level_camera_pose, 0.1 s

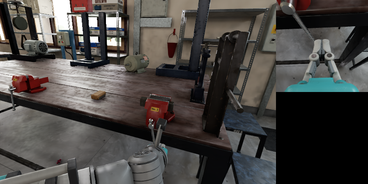R 88 340 389, 33 40 86, 93 -1 -36, 0. Camera 1156, 1 35 93, 100 -3 0
R522585347533540586593499464000

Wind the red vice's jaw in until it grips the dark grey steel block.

R522579350535527590593498464001
